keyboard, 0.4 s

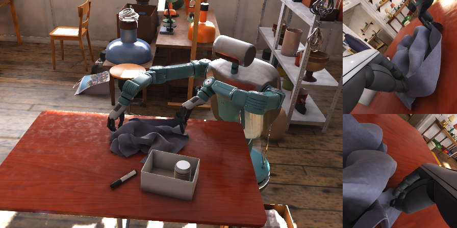R -234 924 1346, 0 100 0, -74 0 -68, 7, tips 15 36 125, 21 58 126, 4 57 125. L 105 855 1343, -21 97 -16, 76 26 59, 0, tips 15 -40 126, 22 -53 126, 4 -52 127. Camera 1684, 2 52 85, 100 -5 0

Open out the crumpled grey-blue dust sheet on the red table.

R> d11 f7 w37 x1 index 0 0 -1
